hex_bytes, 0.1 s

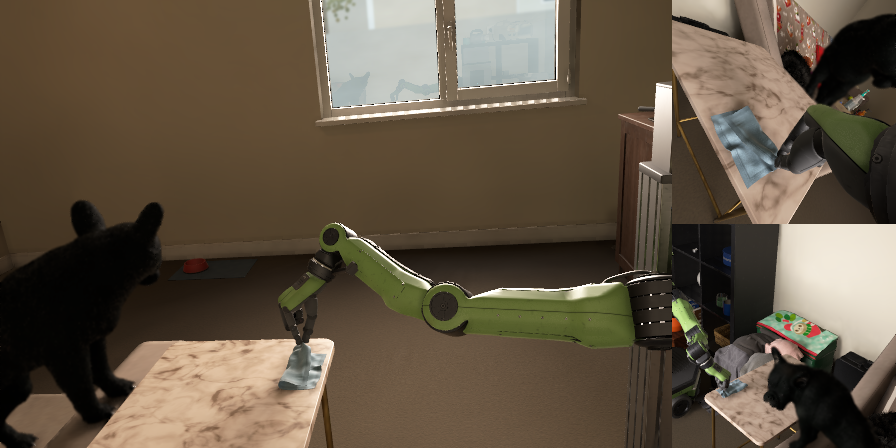R -132 578 1092, -4 100 -4, -94 -5 -35, 0, tips 15 39 125, 16 53 126, 6 45 63, -10 43 56. Camera 1221, -3 29 96, 99 10 0

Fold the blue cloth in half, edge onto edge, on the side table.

7FD8047FB800800800FED800800800800800800800800800800800800
